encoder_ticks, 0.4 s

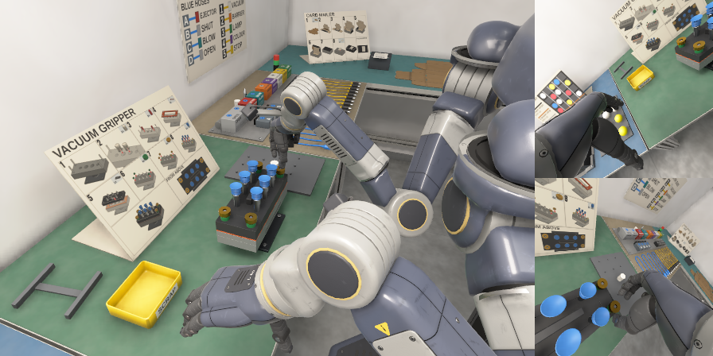R joints -64 50 45 99 -76 -104 41, 464 -103 968, 0 0 -100, 56 -83 1, 35, tips 15 22 125, 24 72 125, 7 72 125, -10 40 66, -21 39 60. L joints -74 -65 113 130 74 -87 14, 335 357 999, 0 0 -100, -100 0 0, 96, tips 15 12 123, 21 -106 124, 4 -106 125, -13 -107 122, -28 -104 102. Torso joints 555. Base. Camera 210 572 1411, 32 -75 -57, -92 -40 0
1317,2621,2556,3171,1188,863,2517,35,15,22,125,24,72,125,7,72,125,-10,40,66,-21,39,60,1208,1306,3338,3531,2889,1053,2212,96,15,12,123,21,-106,124,4,-106,125,-13,-107,122,-28,-104,102,555,0,0,2048

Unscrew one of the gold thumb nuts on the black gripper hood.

1306,2613,2580,3177,1191,881,2516,36,15,21,124,24,72,125,7,72,125,-10,40,66,-21,38,60,1208,1306,3338,3531,2889,1053,2212,96,15,12,123,21,-106,124,4,-106,125,-13,-107,122,-28,-104,102,555,0,0,2048
